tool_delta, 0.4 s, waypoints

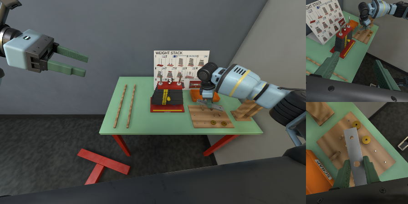R 339 461 390, 38 91 -20, -47 0 -88, 28. L -212 156 285, 80 54 27, 31 1 -95, 74. Base. Head -7 49. Camera 587, 0 75 66, 100 0 0

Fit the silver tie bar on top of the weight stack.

R494563448477499549472 L500500500 B500500500
